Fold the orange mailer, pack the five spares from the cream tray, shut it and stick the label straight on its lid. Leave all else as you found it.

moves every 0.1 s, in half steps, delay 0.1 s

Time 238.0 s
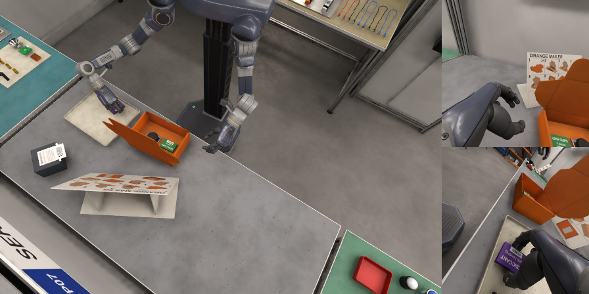C564 R372794445500600499572499431049t515514625i524578626m506576625r490540566l478539560e390761523 L496747370429571502503500600035t515478625i523428626m506428625r490460566l478461560e545773442

Rt500499500m500501500
R500492500t501504499i500498499m500498499l500500499
R500476500t501512498i499495499m500494498r500500497l501500497
R499444501t502521497i499492499m500490498
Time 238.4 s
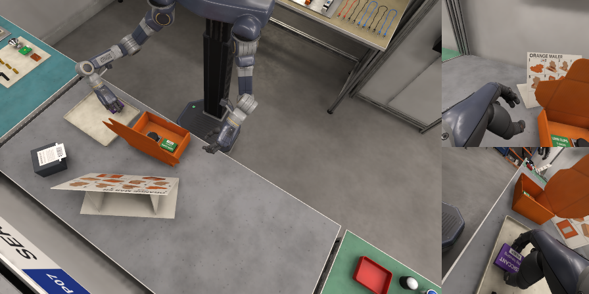C564 R372792445500600499572499431047t515514624i524576625m506576625r490540566l479539559e389760523 L495747369429571502503500600035t515478625i523428626m506428625r490460566l478461560e545773442

R500426503t501520497i499491499r500500497
R503448503t501521496i499489498m500489498r500500497l501500497e480478498
Ri499488498
R501498501r500500497
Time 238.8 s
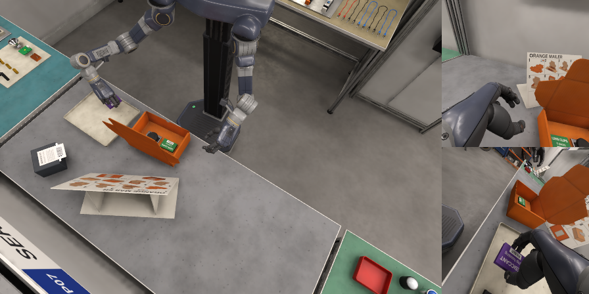C564 R372782445500600499572500431045t515515624i524575625m507575625r490540562l479539555e386756523 L496747370429571502503500600035t515478625i523428626m506428625r490460566l478461560e545773442

Ri499489498r500500497l500500498
R505496494500502500500
R531480461500520500500r500501497l500501498
R560464424500538500500
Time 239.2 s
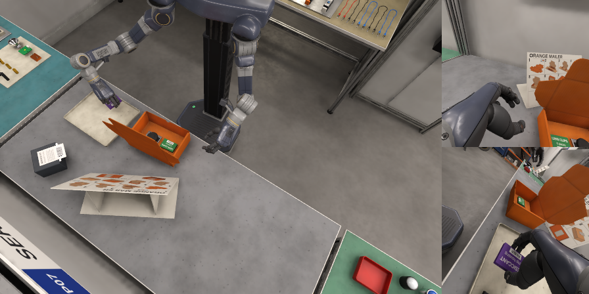C564 R373781443500600500570500429045t515515624i524575625m507575625r490540559l479539554e386756522 L495747370429571502503500600035t515478625i523428626m506428625r490460566l478461560e545773442

R572458408500546500500
R572458405500548500500r500501499l500501499
R576460410499548501500
R582466415499548501500e504488440
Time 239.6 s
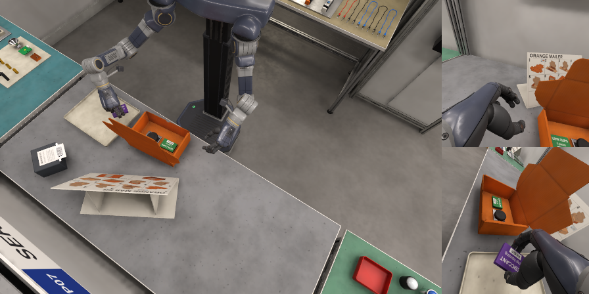C564 R390772421500600500538500407045t515515624i524575625m507575625r490541557l479541552e388757510 L495747369429571502503500600035t515478625i523428626m506428625r490460566l478461560e545773442

R594478429499548501500t502521496m499489497r499501499l500501499
R607492441499548501500
R614502445499548499500
R616508446499548499500
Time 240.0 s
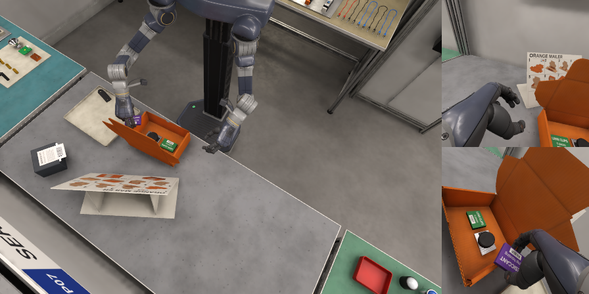C564 R413769406500600500503500400045t515515624i524575625m506575625r490542556l478542551e392757496 L495747370429571502503500600035t515478625i523428626m506428625r490460566l478461560e545773442

R614512448499548501500e547490418
R613514449499548501500r500501499e555482412
R613516449499546499500e568480410
R604524452499542499500e575482419
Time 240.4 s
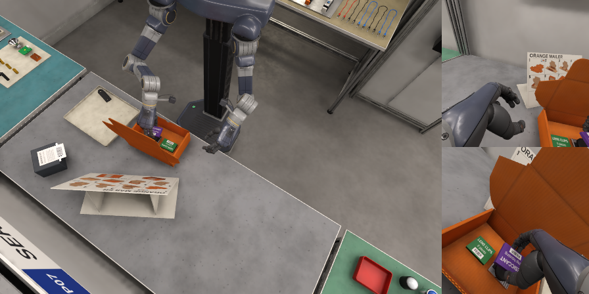C564 R438773394499600500467500406045t515515624i524575625m506575625r490542556l478542551e405754477 L496747370429571502503500600035t515478625i523428626m506428625r490460566l478461560e545773442

R570560469499526501500e555504464
R531594488e529526507
R506584500499502499500
R496550504
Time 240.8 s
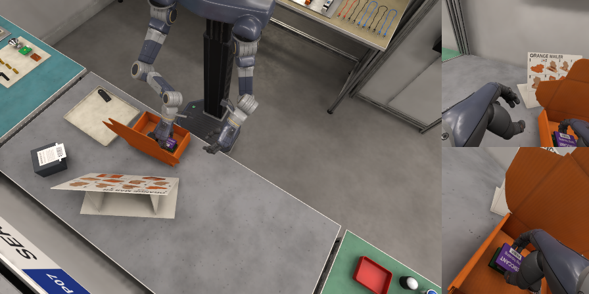C564 R448789389499600500456500410045t515515624i524575625m506575625r490543556l478542551e413757474 L496747369429571502503500600035t515478625i523428626m506428625r490460566l478461560e545773442

R496522504
hold
hold
hold
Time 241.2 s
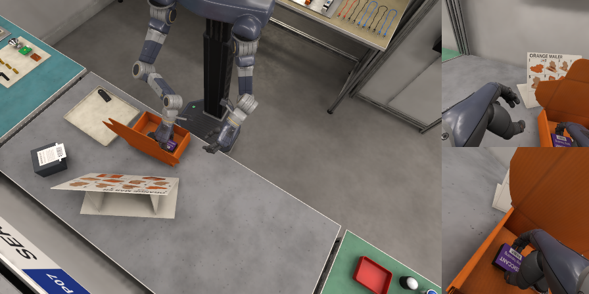C564 R447791389499600499456499410045t515515624i524575625m506574625r490543556l478542551e414758475 L496747370429571502503500600035t515478625i523428626m506428625r490460566l478461560e545773442

Rt501516498i499492499m500492498
Rt500505500i500497500m500497500
Rt500499500i500501500m500501500
Rt500498500i500502500m500502500
Rt500497500i500504500m500504500
Rt500496500i500504500m500504500
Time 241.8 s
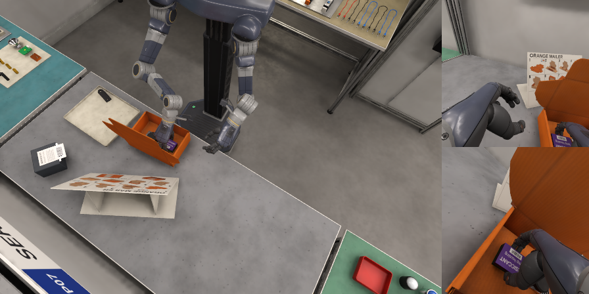C564 R447792389499600500456499410050t515512624i524577625m506577625r490543556l478542551e414758475 L496747369429571502503500600035t515478625i523428626m506428625r490460566l478461560e545773442

Rt500493500i500509500m500510500r500500503l500498504
Rt500496500m500508500r500499503l500499503
Rr500498507l501498506
Rr500499503l501500503
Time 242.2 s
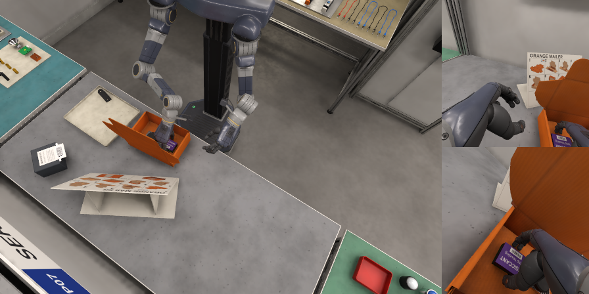C564 R447792389499600500456499410064t515507624i524585626m506586625r490541559l478540554e413758475 L496747369429571502503500600035t515478625i523428626m506428625r490460566l478461560e545773442

R499492501l500500503
R496462504r500500502l500500502
R493432507
R490418507
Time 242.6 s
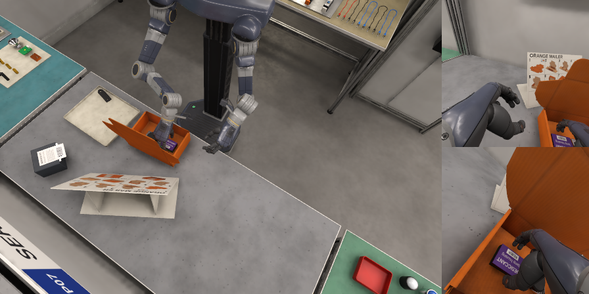C564 R447786389499600500456499410064t515507624i524586625m506586625r490541562l478540558e413757474 L496747369429571502503500600035t515478625i523428626m506428625r490460566l478461560e545773442

R481420509r500500502l501500501e482468481
R443444526500504500500r500500502e464486510
R401472547500510500500e449510546
R382486559501512499500r500500501l500499501e449522564
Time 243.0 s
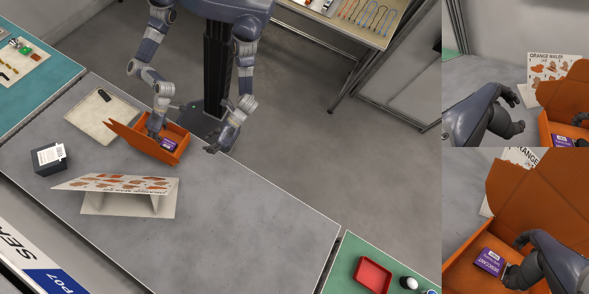C564 R438772393499600499454499411064t515507624i524586625m506586625r490541565l479540559e408753473 L496747369429571502503500600035t515478625i523428626m506428625r490460566l478461560e545773442

R380486561500512500500e453520568
R382488559500510500500e459516568
R383490558501510501500e466514566
R385494559501512501500e474514566
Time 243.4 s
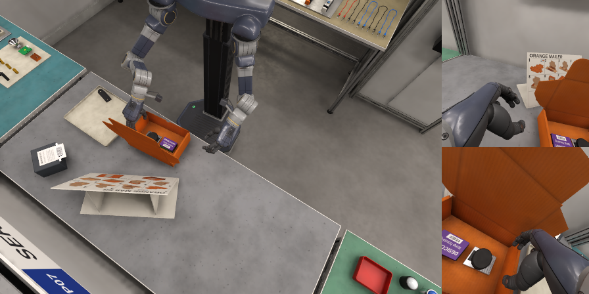C564 R408769408499600499446499416064t515507624i524586625m506586625r490541565l479539560e396758492 L496747370429571502503500600035t515478625i523428626m506428625r490460566l478461560e545773442

R388502565500512500500e481516570
R397514579500512500500e496526581
R410524594500512500500e512534587
R416526599501512501500e524534588
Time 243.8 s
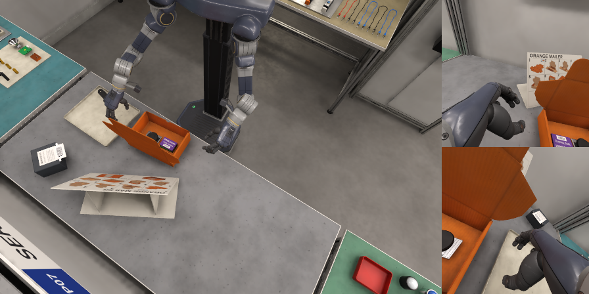C564 R385772425500600499438499422064t515507624i524586625m506586625r490541565l479539560e395764511 L495747370429571502503500600035t515478625i523428626m506428625r490460566l478461560e545773442

R419528599501512501500e533532579
R419528596500512500500e538528571
R420530595500512500500e539524561
R419528596501512501500
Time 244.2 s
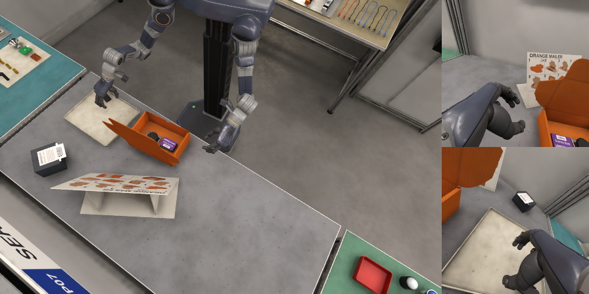C564 R367779446500600499431499427064t515507624i524586625m506586625r490541565l479539560e404771527 L496747370429571502503500600035t515478625i523428626m506428625r490460566l478461560e545773442

R424526590501510501500
R455514557
R487504520
hold
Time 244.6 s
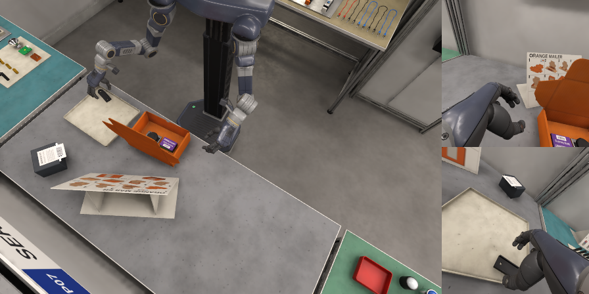C564 R356782459499600500428499430064t515507624i524586625m506586625r490541565l479539560e409773533 L495747370429571502503500600035t515478625i523428626m506428625r490460566l478461560e545773442

R501498499500502500500
hold
hold
R500508500500498500500t500504500i500496500m500496500
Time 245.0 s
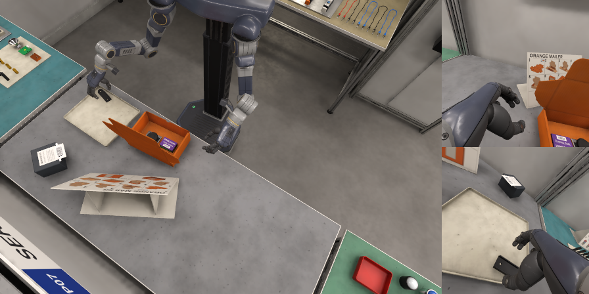C564 R356782459499600500428499431064t515507624i524586625m506586625r490541565l479539560e409773532 L495747370429571502503500600035t515478625i523428626m506428625r490460566l478461560e545773442

R499518499t500505500i500495500m500495500
R500532500m500495500
R500540503t500505500i500495500m500495500
R502534504t500504500i500496500m500496500
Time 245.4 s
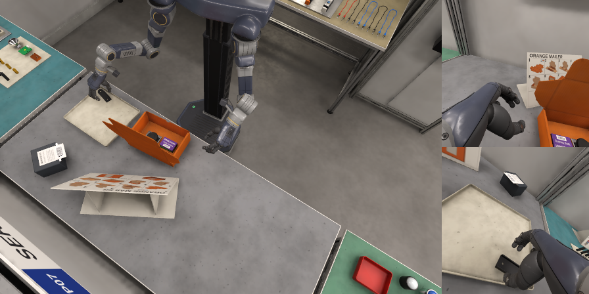C564 R356788458500600500428500430055t515511624i524581625m506581625r490541565l479539560e411774532 L495747370429571502503500600035t515478625i523428626m506428625r490460566l478461560e545773442

R503526503t500504500
R501520501t500502500
R500518503t501508499i499495499m500496499r500500499l500501498
R501510501t500503500i500498500m500499500r500500501l501500500
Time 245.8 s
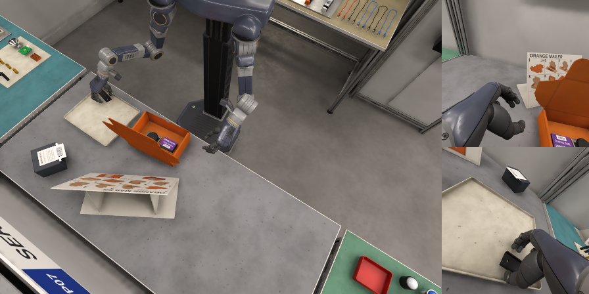C564 R356793459499600500428499430048t515515624i524578625m506578625r490541565l479539560e416776532 L495747370429571502503500600035t515478625i523428626m506428625r490460566l478461560e545773442

R501502501t500500501i500501500
Rt500498501m500502501l500500501
Rt500497500
Rt500504500i500495500m500496500
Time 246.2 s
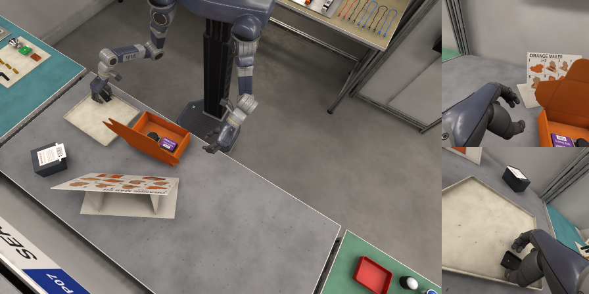C564 R356794458499600500428499430044t515518625i524577625m506577625r490541566l479539560e417777532 L495747370429571502503500600035t515478625i523428626m506428625r490460566l478461560e545773442

Rt500512500i500488500m500488500
Ri500488500m500488500
Rt500503499i500498500m500498500
R500500500t501509498i499497499m500498499r500500499l501500499
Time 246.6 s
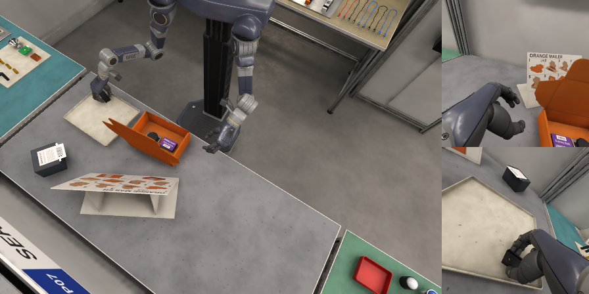C564 R356794459500600500428500430030t515524625i524568626m506568626r490541566l478539560e417776532 L496747370429571502503500600035t515478625i523428626m506428625r490460566l478461560e545773442

R500490500t501517495i499493498m500494497r500500497l501500497
R500474500t502521494i499490497m500491496e478490506
R500446503i499489497r500500497
R500430503m499490497r500500497l501500497
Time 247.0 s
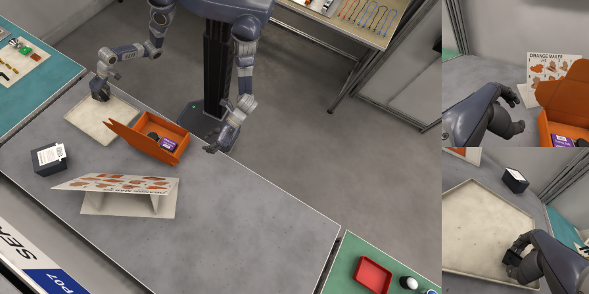C564 R356788459499600500428499431027t515527624i524568625m507568625r490541563l479539557e413775533 L495747370429571502503500600035t515478625i523428626m506428625r490460566l478461560e545773442

R501452501
R501482501r500500497
Rr500500497l500500498
hold
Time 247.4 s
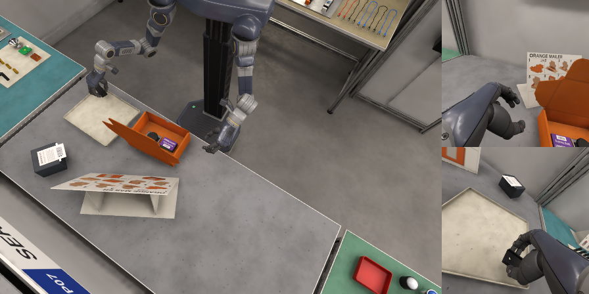C564 R356782458499600500428499430027t515526624i524568625m506568625r490540560l479539554e408773533 L495747370429571502503500600035t515478625i523428626m506428625r490460566l478461560e545773442

R507496496500498500500
R537486460500494500500r500501498l500501498
R569474422500492500500
R586470405501490501500e456478451
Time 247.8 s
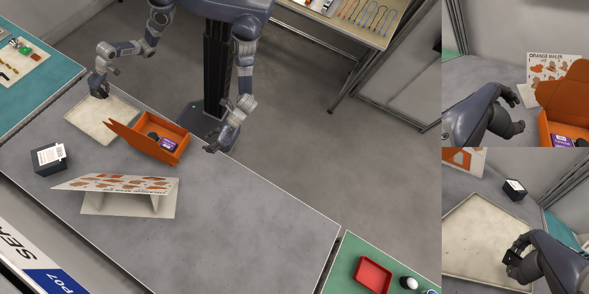C564 R361780452500600500430500428027t515526624i524568625m506568625r490541558l479540552e407772531 L495747370429571502503500600035t515478625i523428626m506428625r490460566l478461560e545773442

R587470403500488500500r499501499l500501499e451472441
R587470406500488500500e458470428
R587470406500490500500e464468418
R587470406499490499500r500501499l500501500e474464410
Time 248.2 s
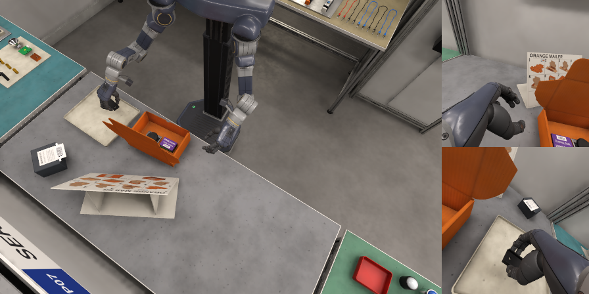C564 R382773428499600501437500422027t515526624i524568625m506568625r490542557l478541551e395765513 L495747370429571502503500600035t515478625i523428626m506428625r490460566l478461560e545773442

R590472409499488499500e485462407
R603480421500488500500e501470414
R614492436499490501500e516480422
R618500443497490500500e526484428
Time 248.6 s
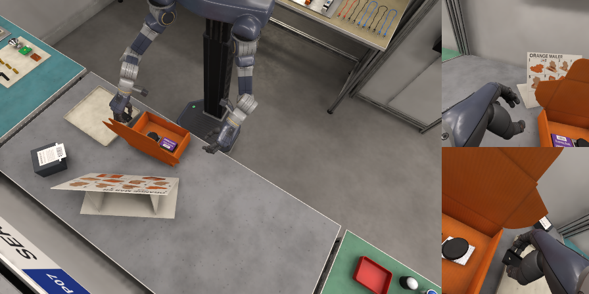C564 R405769410499600501444500417027t515526624i524568625m506568625r490543556l478542551e395758494 L495747369429571502503500600035t515478625i523428626m506428625r490460566l478461560e545773442

R620506445499488499500e533484429
R618510446500488500500e541482429
R618512446499490499500e548480430
R620512445499490499500e553478432
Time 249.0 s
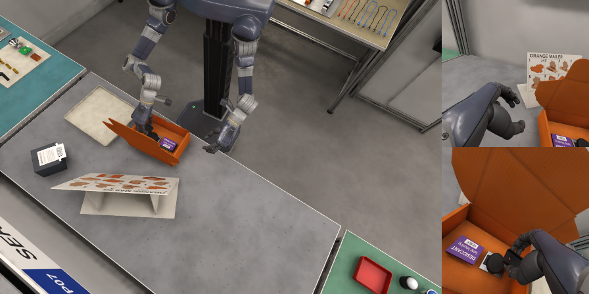C564 R431771397499600501451500413027t515526624i524568625m506568625r490543556l478542551e404754478 L496747369429571502503500600035t515478625i523428626m506428625r490460566l478461560e545773442

R614518448499490499500e557480438
R588548459499492499500e550496464
R557574474497494500500e538512492
R526568489
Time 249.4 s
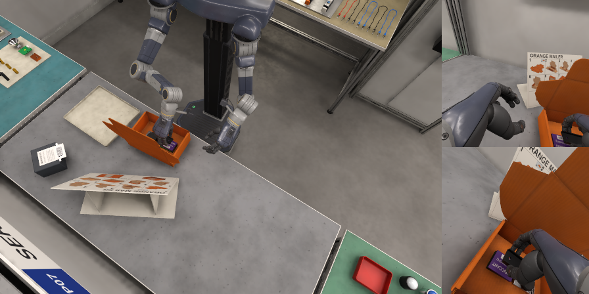C564 R451781387499600501456500410027t515526624i524568625m506568625r490543556l478542551e415752469 L496747369429571502503500600035t515478625i523428626m506428625r490460566l478461560e545773442

R504544498
R496522504
R496506504500500500500
hold
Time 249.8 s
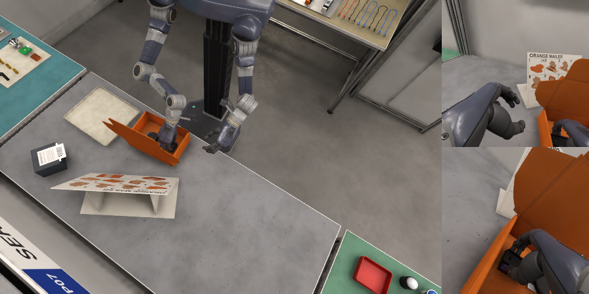C564 R452788387499600500457500410027t515526624i524568625m506568625r490543556l478542551e416755471 L496747370429571502503500600035t515478625i523428626m506428625r490460566l478461560e545773442

hold
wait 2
R497498503
R497498503
hold
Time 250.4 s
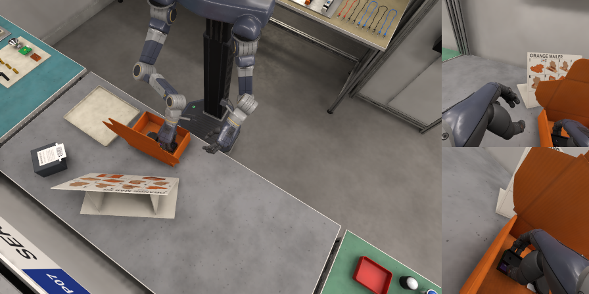C564 R452787387499600500457500410027t515526624i524568625m506568625r490543556l478542551e416755471 L496747369429571502503500600035t515478625i523428626m506428625r490460566l478461560e545773442

hold
Rt500509498i499494499m500495498
Rt499500500i500499500m500499500
Rt500499500i500502500m500502500
Rt500498500i500503500m500503500
Rt501497500i500504500m500504500
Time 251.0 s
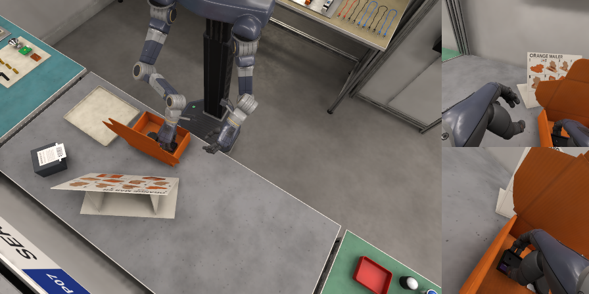C564 R452787387499600500457500410031t515524624i524570625m506570625r490543556l478542551e416755471 L496747369429571502503500600035t515478625i523428626m506428625r490460566l478461560e545773442

Rt500492500i500507500m500507500r500499502l500499501
Rt500493500r500497503l500500503
Rr500498506l500499503
Rm500502500r500499504l501498506
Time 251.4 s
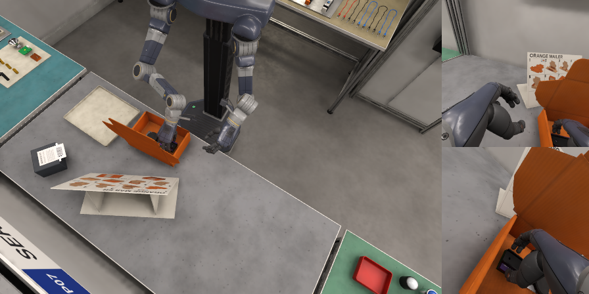C564 R452787387499600500457500410045t515517624i524577625m506577625r490540559l478541553e416755471 L496747369429571502503500600035t515478625i523428626m506428625r490460566l478461560e545773442

Rr500500503
R499484504r500500502l500500503
R499456504r500500502l500500502
R500436503r500500502
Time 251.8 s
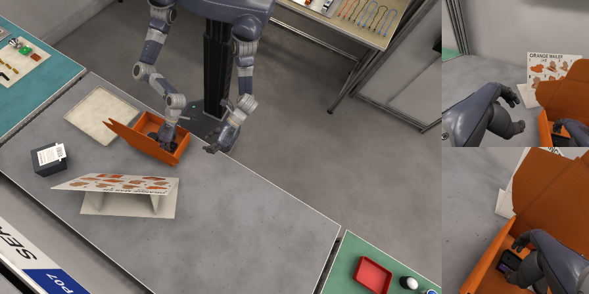C564 R452783387499600500457500410046t515516624i524577625m506577625r490540563l478540558e415753470 L496747369429571502503500600035t515478625i523428626m506428625r490460566l478461560e545773442

R500430503r500500502
R474440517497504494500r500500502e476486499
R428456542491508489500l501500501e446516543
R395470563488510483500e438540579
